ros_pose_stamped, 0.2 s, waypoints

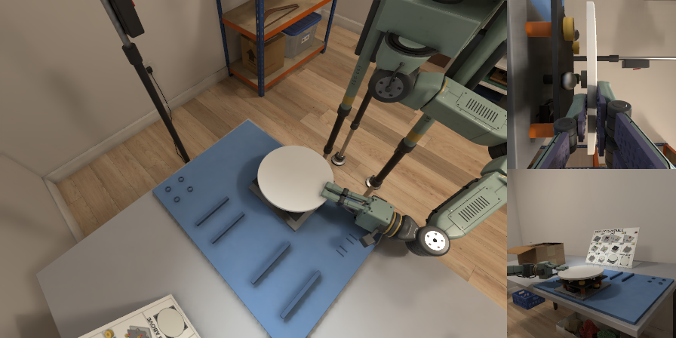R 578 69 93, 24 -97 3, -1 3 100, 8. Base. Camera 894 138 666, -34 -40 -85, -71 70 -4
pose: {position: {x: 0.5780, y: 0.0688, z: 0.0931}, orientation: {x: 0.690, y: 0.083, z: 0.087, w: 0.714}}
gripper: {position: 0.0078}
base: {forward: 0.0000, left: 0.0000, turn_left: 0.000}

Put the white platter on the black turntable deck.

pose: {position: {x: 0.5779, y: 0.0678, z: 0.0881}, orientation: {x: 0.686, y: 0.083, z: 0.088, w: 0.718}}
gripper: {position: 0.0000}
